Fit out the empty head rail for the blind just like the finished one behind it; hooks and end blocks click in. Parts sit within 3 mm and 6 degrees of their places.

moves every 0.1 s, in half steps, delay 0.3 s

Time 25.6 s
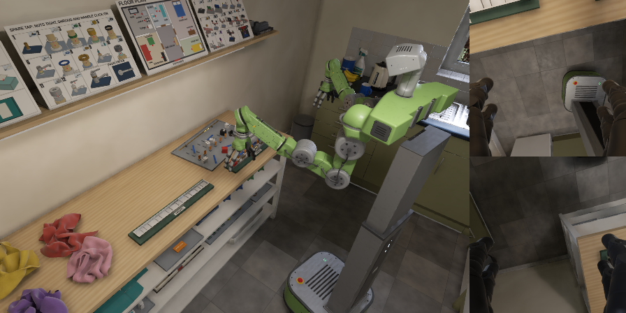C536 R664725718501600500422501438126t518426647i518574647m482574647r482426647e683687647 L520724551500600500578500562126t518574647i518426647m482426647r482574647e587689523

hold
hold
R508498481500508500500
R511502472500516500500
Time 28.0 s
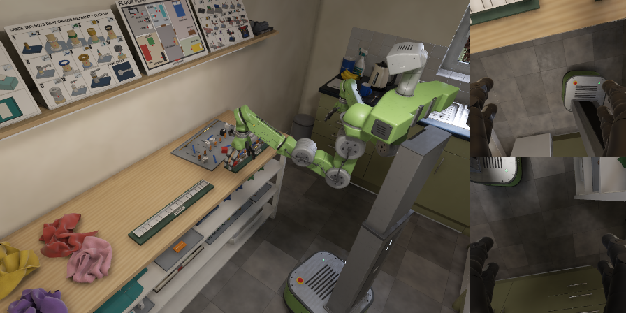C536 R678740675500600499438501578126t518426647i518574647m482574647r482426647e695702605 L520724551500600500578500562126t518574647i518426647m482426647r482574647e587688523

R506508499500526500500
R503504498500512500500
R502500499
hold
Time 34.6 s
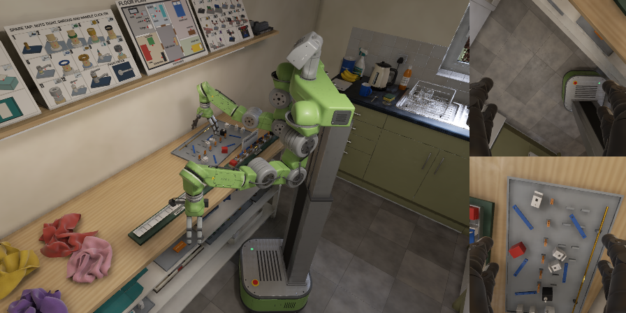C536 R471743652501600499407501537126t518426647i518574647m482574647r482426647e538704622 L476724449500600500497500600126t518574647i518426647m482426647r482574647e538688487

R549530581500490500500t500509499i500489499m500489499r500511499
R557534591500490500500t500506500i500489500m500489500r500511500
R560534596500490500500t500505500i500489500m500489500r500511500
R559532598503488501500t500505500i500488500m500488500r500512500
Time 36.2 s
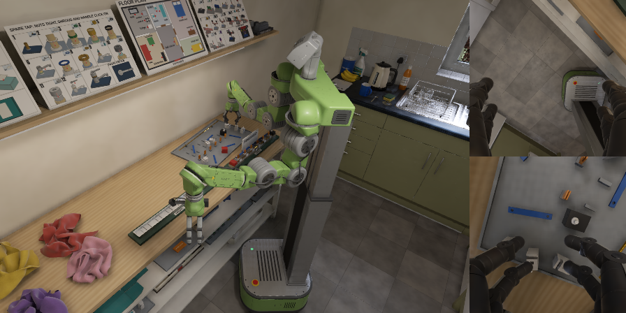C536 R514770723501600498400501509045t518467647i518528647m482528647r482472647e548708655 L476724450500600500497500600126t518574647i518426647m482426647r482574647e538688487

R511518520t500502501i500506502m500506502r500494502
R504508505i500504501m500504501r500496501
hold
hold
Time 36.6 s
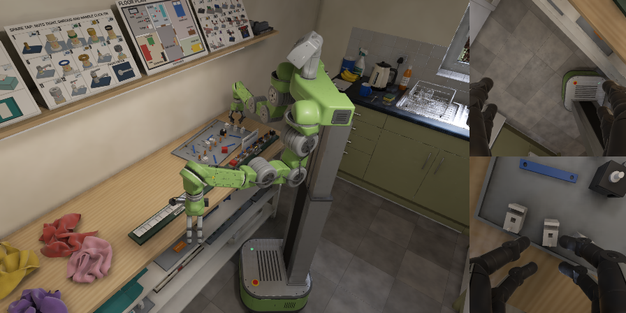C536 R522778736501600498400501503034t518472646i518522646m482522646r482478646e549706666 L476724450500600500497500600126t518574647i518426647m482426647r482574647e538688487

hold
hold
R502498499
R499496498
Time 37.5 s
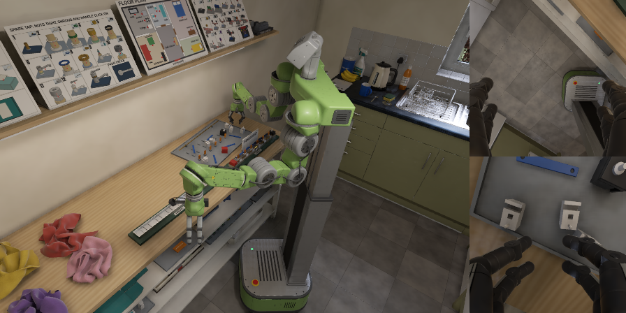C536 R521778737501600499400501504036t518474647i518526647m482526647r482474647e549706666 L476724450500600500497500600126t518574647i518426647m482426647r482574647e538688487

R479500482500510500500
R487500487500506500500
hold
hold
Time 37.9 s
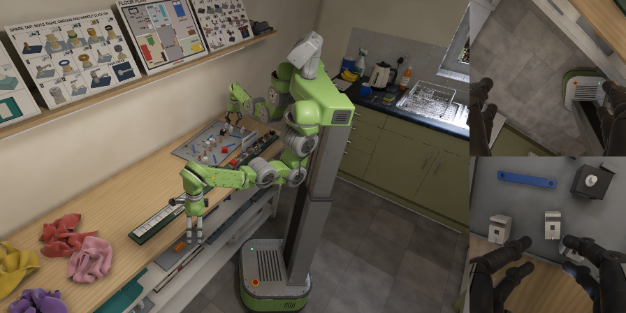C536 R515778733501600499401501514036t518474647i518526647m482526647r482474647e546708663 L476724450500600500497500600126t518574647i518426647m482426647r482574647e538688487

R501498497
hold
hold
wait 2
R501498497
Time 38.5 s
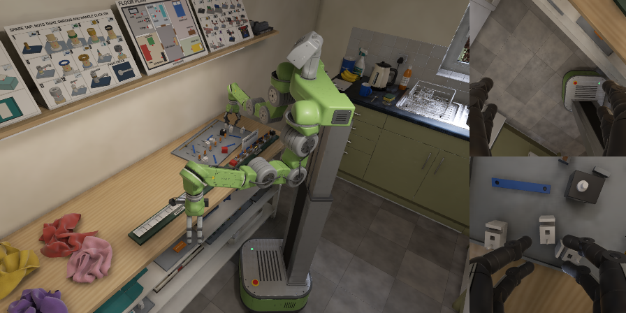C536 R513778732501600499401501515036t518474647i518526647m482526647r482474647e546708662 L476724450500600500497500600126t518574647i518426647m482426647r482574647e538688487

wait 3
R503496497501496502500
R503494497501490502500
R501492496498476501500
R501492496496460501500e498482505 Le497502499
R500492494496446501500
R502494493496436501500
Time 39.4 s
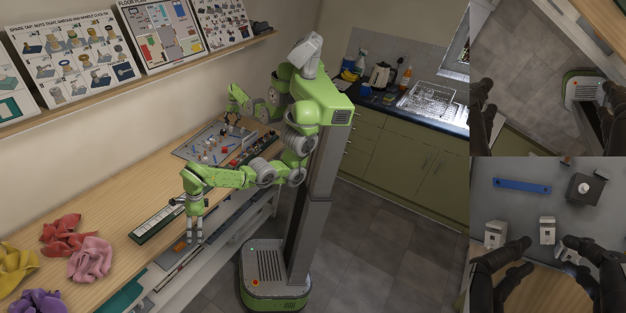C536 R513778731500600499401501512036t518474647i518526647m482526647r482474647e546708662 L476724450500600500497500600126t518574647i518426647m482426647r482574647e538688487

R502498493497432503500
R502498493497430503500
R502496493495428504500
R499496492496428506500e498498505
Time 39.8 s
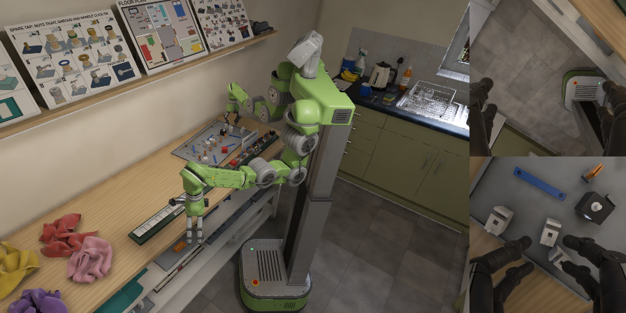C536 R513777730501600497403500474036t518474647i518526647m482526647r482474647e546705663 L476724450500600500497500600126t518574647i518426647m482426647r482574647e538688487

R501496491496428506500e499500503
R503498490498428505500e499502503
R501496491496430508500e499500503
R501498491496430508500e499498504
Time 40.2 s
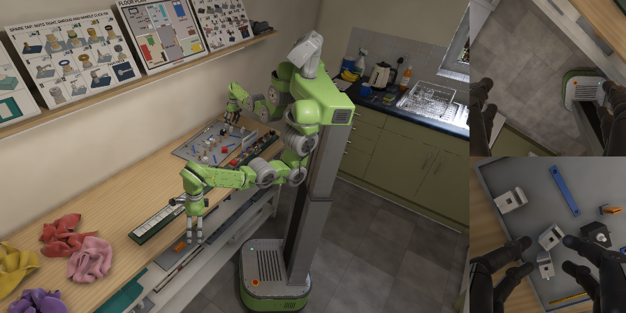C536 R513777729500600494430495429036t518474647i518526647m482526647r482474647e545704664 L476724450500600500497500600126t518574647i518426647m482426647r482574647e538688487

R502496493496430508500e498496505
R501498491496428508500
R501498491497430510500
R499496492498430511500e499500503
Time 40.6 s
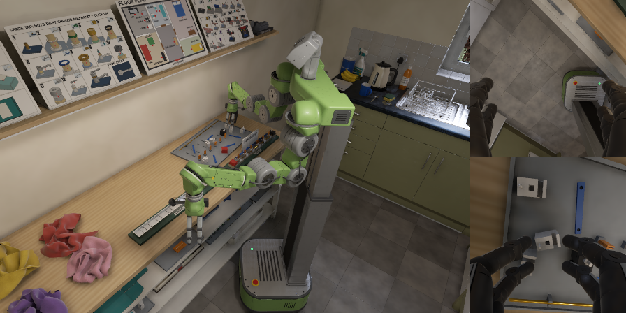C536 R513777728499600491477491403036t518474647i518526647m482526647r482474647e545704664 L476724450500600500497500600126t518574647i518426647m482426647r482574647e538688487

R502498493498428511500e499504503
R502498493498428511500
R502496493498430511500
R501498491498430511500
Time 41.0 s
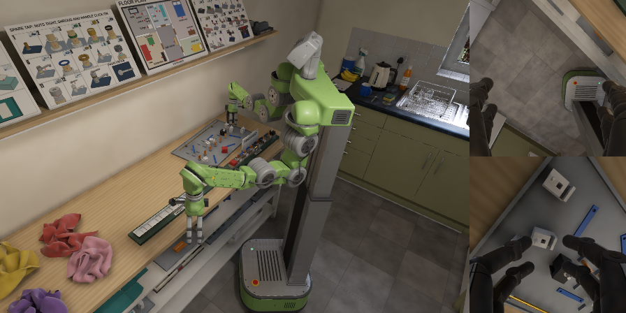C536 R513776727498599488529489405036t518474647i518526647m482526647r482474647e545703665 L476724450500600500497500600126t518574647i518426647m482426647r482574647e538688487

R501500489498430513500
R501502489496432514500
R501502491498440511500
R500500494499450511500
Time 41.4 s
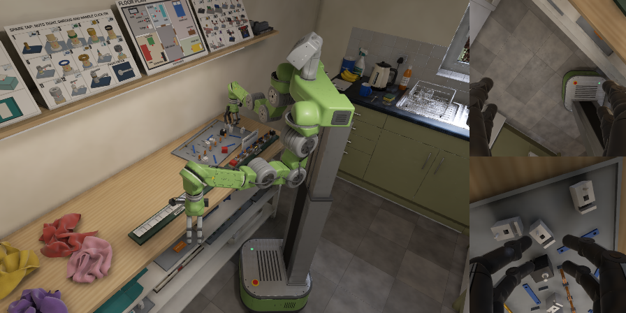C536 R513776726497599485570491429036t518474647i518526647m482526647r482474647e545701666 L476724450500600500497500600126t518574647i518426647m482426647r482574647e538688487

R501500496499464509500
R503500497499478504500
R503500497499490503500
Re504532492
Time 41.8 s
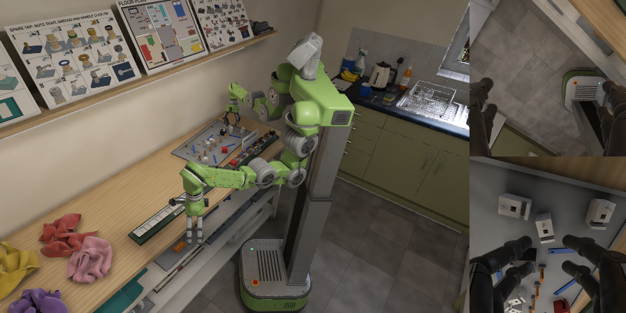C536 R512777724496598481596499473036t518474647i518526647m482526647r482474647e545699667 L476724450500600500497500600126t518574647i518426647m482426647r482574647e538689487

hold
R503498497
Re502516493
hold
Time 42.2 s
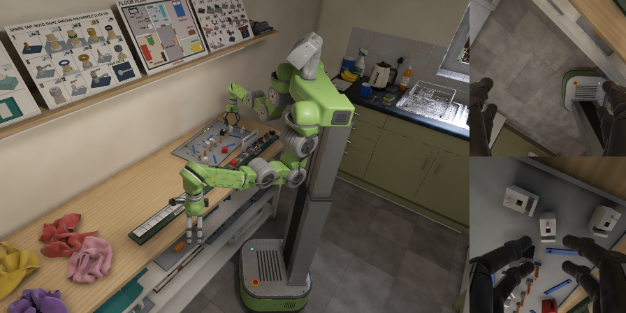C536 R512778724496598480599501484036t518474647i518526647m482526647r482474647e545700667 L476724450500600500497500600126t518574647i518426647m482426647r482574647e538689487

hold
R502506499
R501518497
R501530497502500499500
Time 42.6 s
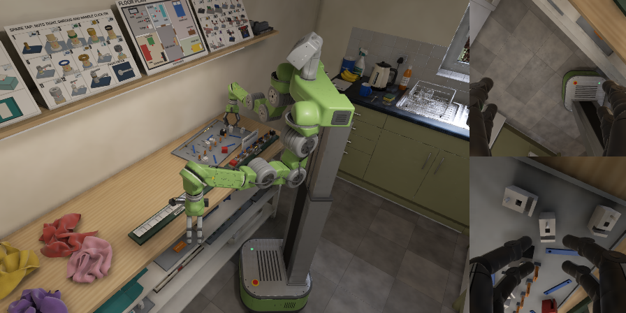C536 R512778724496598480599501483036t518474647i518526647m482526647r482474647e545702667 L476724450500600500497500600126t518574647i518426647m482426647r482574647e538689487

R502534499
R502528499
R504518499
R503508497
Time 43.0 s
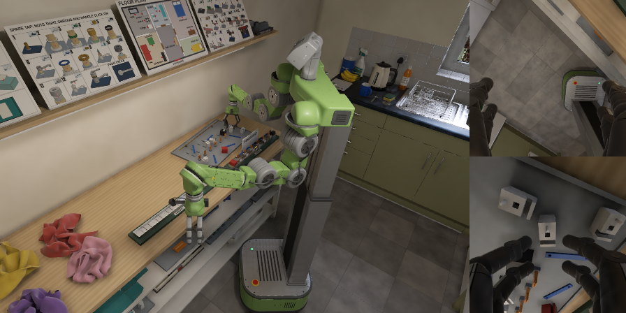C536 R512782724496598480599501483036t518474647i518526647m482526647r482474647e545703667 L476724450500600500497500600126t518574647i518426647m482426647r482574647e538689487

hold
hold
R501498497t500503500i500497500m500497500r500503500
Rt500509500i500491500m500491500r500509500
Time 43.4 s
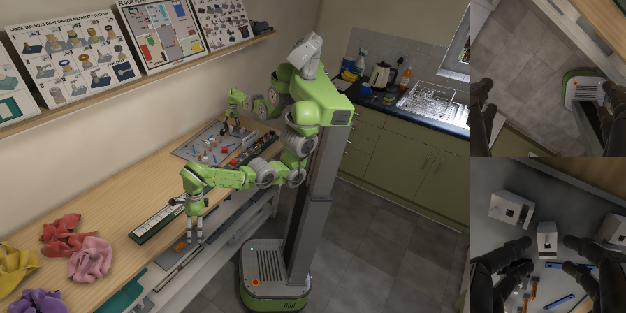C536 R512786724496598480599501483036t518474647i518526647m482526647r482474647e544705668 L476724450500600500497500600126t518574647i518426647m482426647r482574647e538689487

Rt500512500i500488500m500488500r500512500
Rt500512500i500488500m500488500r500512500
Rt500507497i500489496m500489496r500511496
Rt500516492i500474487m500477488r500523488
Rt500526485i500462476m500468479r500532479
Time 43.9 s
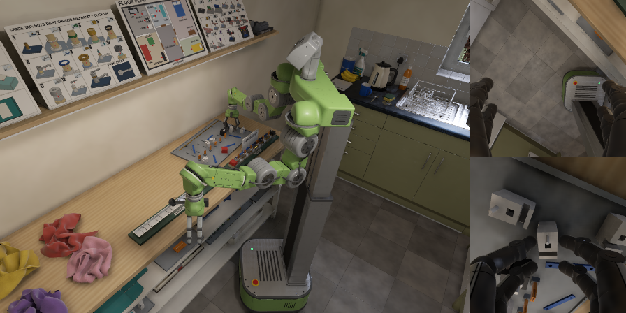C536 R512786724496598481599501483022t518481647i518519647m482519647r482481647e544705667 L476724450500600500497500600126t518574647i518426647m482426647r482574647e538689487

Rt500527485i500463477m500473482r500527482
Rt500528484i500462476m500474483r500526483
hold
hold
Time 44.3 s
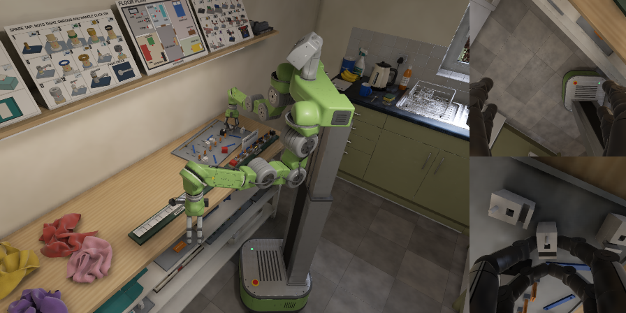C536 R512786724496598481599501483016t518484646i518516646m482506642r482494642e544705667 L476724450500600500497500600126t518574647i518426647m482426647r482574647e538689487

R503492497
R503482497
R501468497500498500500
R500458494
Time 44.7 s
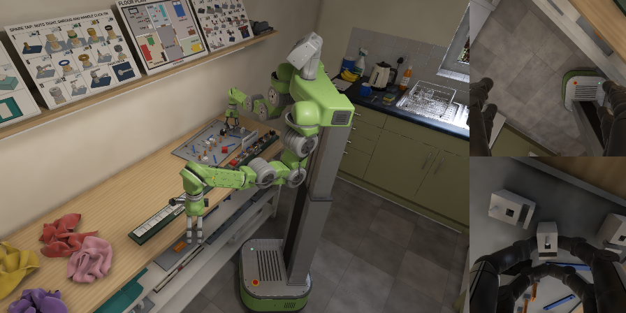C536 R512787724496598481599501483015t518485646i518516646m482505641r482495641e544705667 L476724450500600500497500600126t518574647i518426647m482426647r482574647e538689487

R495458474500496500500
R490462453500492500500
R483472426500486500500e504522437
R476484405500480500500
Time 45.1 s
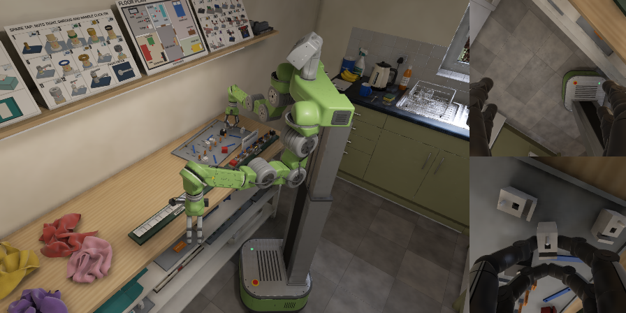C536 R512781723496598481599501484015t518485646i518516646m482505641r482495641e545704666 L476724450500600500497500600126t518574647i518426647m482426647r482574647e538689487

R474494386500478500500
R474496380500476500500
R472498381500476500500
R470500381500476500500
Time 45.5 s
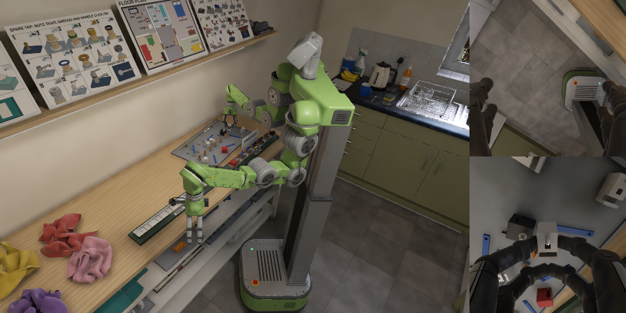C536 R508775709498598482600501494015t518485646i518516646m482505641r482495641e546708653 L476723450500600500497500600126t518574647i518426647m482426647r482574647e538688487

R470500381499476498500
R469498379497476499500
R471496379497478499500
R473498378498478501500
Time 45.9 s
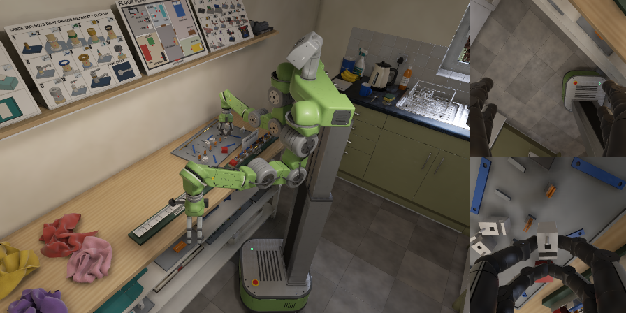C536 R501774684501599484599501511015t518485646i518516646m482505641r482495641e549713634 L476724450500600500497500600126t518574647i518426647m482426647r482574647e538688487

R475498379498476501500
R476498381497476499500
R472500381497476499500
R470502377497476499500
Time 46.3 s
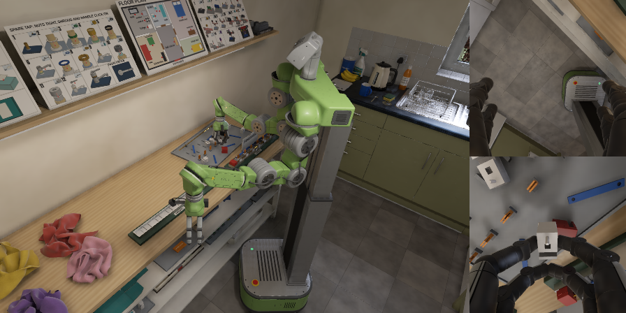C536 R494774658504599485596501528015t518485646i518516646m482505641r482495641e553714621 L476724450500600500497500600126t518574647i518426647m482426647r482574647e538688487

R469502379496476501500
R469502379496478501500
R467500378497478499500
R468500376497476499500
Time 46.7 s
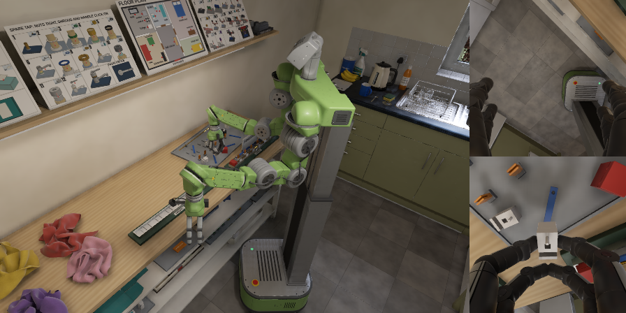C536 R488774632508599486589499545015t518485646i518516646m482505641r482495641e555715614 L476724449500600500497500600126t518574647i518426647m482426647r482574647e538688487

R469498378496476501500
R470498381496478501500e459496472
R468498382496478499500e451490468
R469500384496478499500
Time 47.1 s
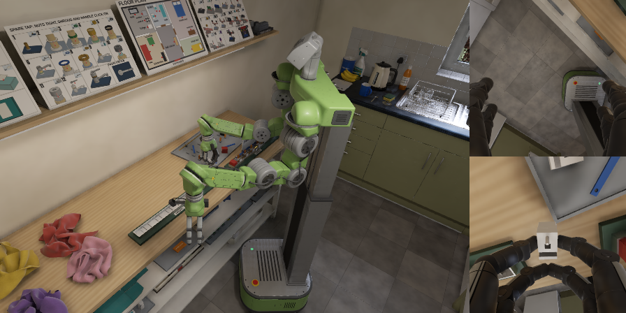C536 R480774606511598487580499559015t518485646i518516646m482505641r482495641e550716609 L476724449500600500497500600126t518574647i518426647m482426647r482574647e538688487

R473504397496480501500
R482508415496484501500
R489512443496488501500
R492512465496492501500
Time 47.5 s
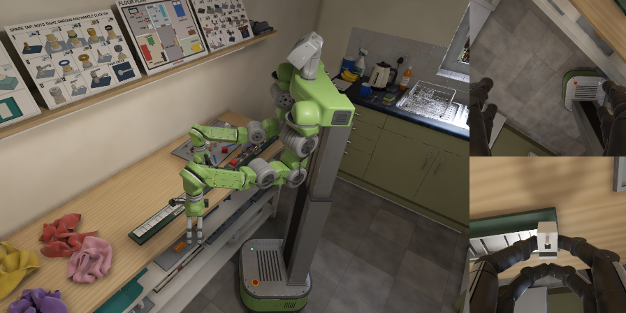C536 R473774581514598487569499572015t518485646i518516646m482505641r482495641e540715602 L476724449500600500497500600126t518574647i518426647m482426647r482574647e538689487

R495512485
R499508496
hold
hold
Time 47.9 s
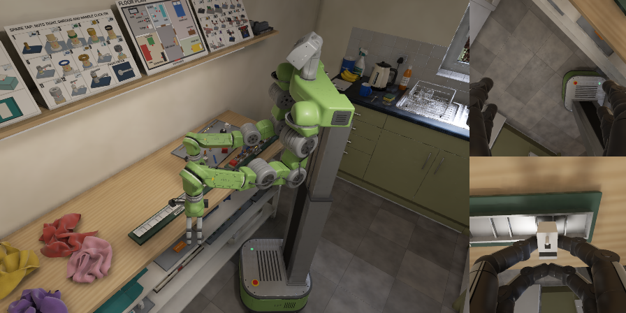C536 R470776567516598487562500578015t518485646i518516646m482505641r482495641e534715597 L476724449500600500497500600126t518574647i518426647m482426647r482574647e538688487

R503500501
hold
hold
hold
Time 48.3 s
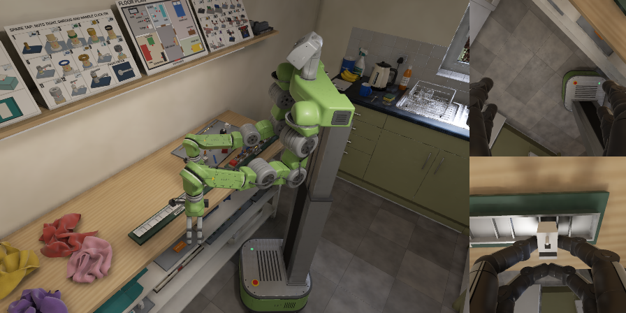C536 R469778567515598487562501579015t518485646i518516646m482505641r482495641e534715596 L476724449500600500497500600126t518574647i518426647m482426647r482574647e538688487

R501500504
R502500506
hold
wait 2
R503500503
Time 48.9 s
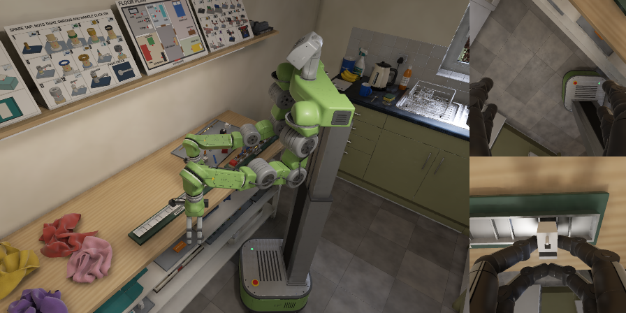C536 R469778567515598487562501578015t518485646i518516646m482505641r482495641e534716596 L476724449500600500497500600126t518574647i518426647m482426647r482574647e538688487

R501504504499500498500
R499506504
R501508504
R503506503500500500500
R503506501
R503508501
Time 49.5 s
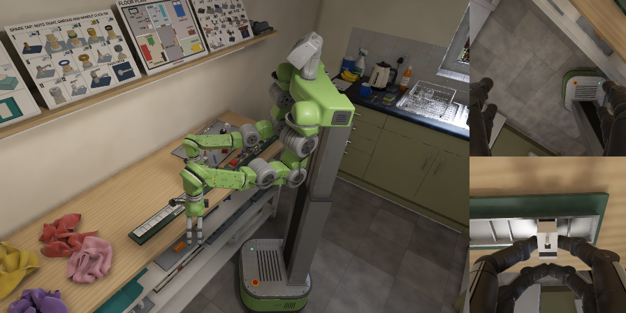C536 R469779567516598487562501578015t518485646i518516646m482505641r482495641e533716597 L476724449500600500497500600126t518574647i518426647m482426647r482574647e538688487

R503508501
R503510501
R501510502
R501510502
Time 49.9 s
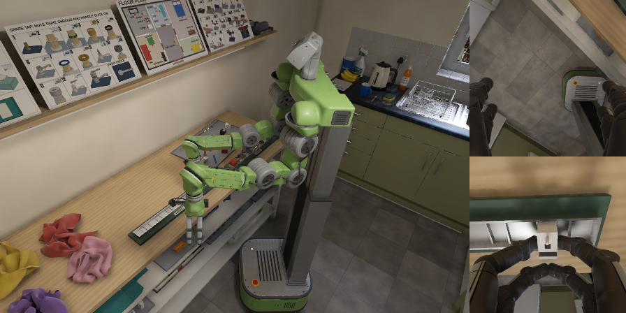C536 R469781567516598487562500579015t518485646i518516646m482505641r482495641e533717597 L476724449500600500497500600126t518574647i518426647m482426647r482574647e538688487

R501510502
R503506501
hold
hold
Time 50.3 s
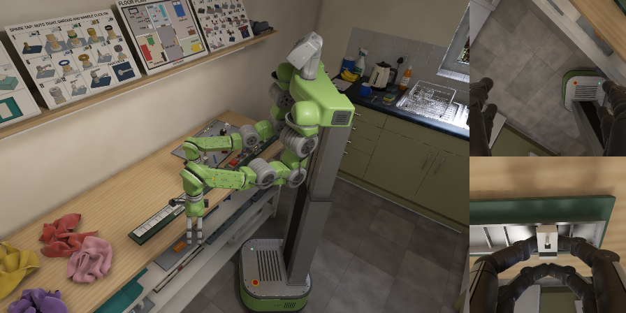C536 R469783567516598487562500578015t518485646i518516646m482505641r482495641e533717597 L476724449500600500497500600126t518574647i518426647m482426647r482574647e538688487

Rt500514494i500478491m500486493r500514493
Rt500501500i500499500m500499500r500501500
Rt500499500i500501500m500501500r500499500
Rt500499500i500501500m500501500r500499500
Rt500498499i500501499m500501499r500499499
Rt500498500i500502500m500502500r500498500
Rt500492500i500507500m500511502r500489502
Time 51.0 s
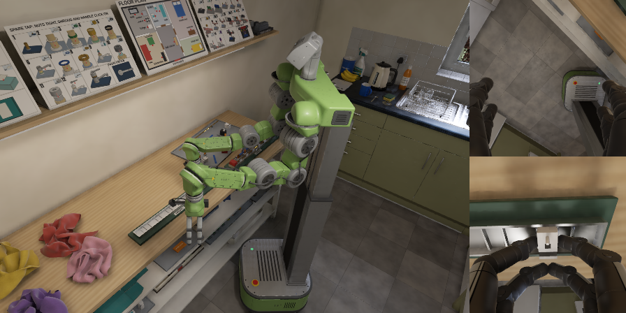C536 R469784567516598487562500578020t518483646i518518646m482507642r482493642e533718596 L476724449500600500497500600126t518574647i518426647m482426647r482574647e538688487

Rm500514503r500486503
Rt500495501m500514504r500486504
hold
R501496504m500505502r500495502
R501490504m500503501r500497501
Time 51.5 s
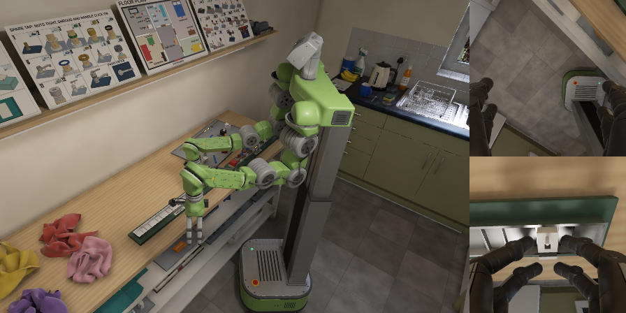C536 R469784567516598487562500578033t518475646i518524646m482517644r482483644e533718596 L476724449500600500497500600126t518574647i518426647m482426647r482574647e538688487

R501478504
R501466508
R502460525501500502500
R505462547503502503500
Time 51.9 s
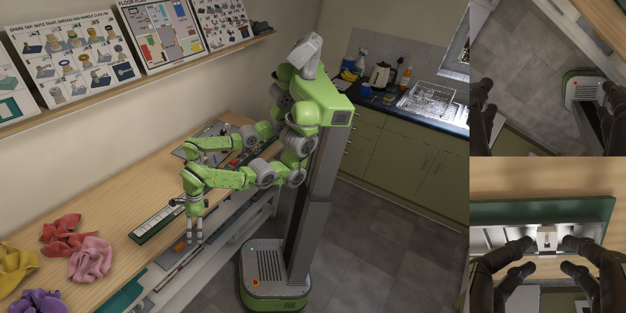C536 R469783568516598487562500578035t518475647i518525646m482524647r482476647e533717597 L476724449500600500497500600126t518574647i518426647m482426647r482574647e538688487

R507472576506502504500
R507484601506502506500
R511492619507504508500
R514496626510504509500
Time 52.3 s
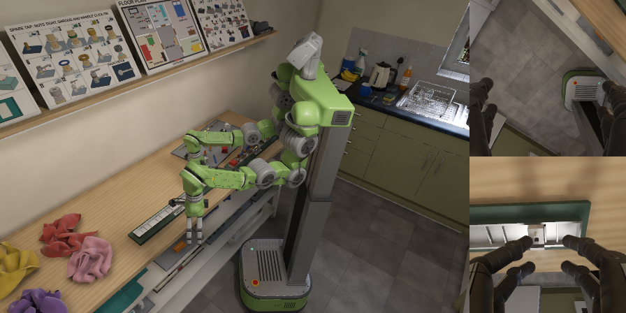C536 R469775575514598488563501578035t518475647i518525646m482525647r482475647e535715599 L476724449500600500497500600126t518574647i518426647m482426647r482574647e538688487

R514498626510504509500
R512500627509504508500
R510502621509504508500
R509506611509504508500
